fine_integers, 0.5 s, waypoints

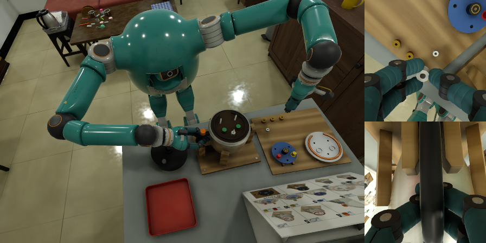R 484 99 131, 1 84 -54, -100 1 0, 0, tips 0 13 138, 12 -2 141, -12 -5 141. L 455 429 180, -1 0 -100, 61 -79 0, 4, tips 0 12 145, 12 -9 147, -12 -10 146. Base. Camera 798 20 784, -54 1 -84, 19 97 -11
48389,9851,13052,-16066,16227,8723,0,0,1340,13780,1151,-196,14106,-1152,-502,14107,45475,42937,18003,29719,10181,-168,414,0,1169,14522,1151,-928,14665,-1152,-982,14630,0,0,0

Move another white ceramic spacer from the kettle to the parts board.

48629,9418,13177,-16046,16234,8730,0,0,3073,12230,1152,-1879,13086,-1152,-1936,13223,45336,43357,5363,29744,10191,-96,0,0,1011,14484,1152,-665,14583,-1151,-820,14566,1,-8,-3
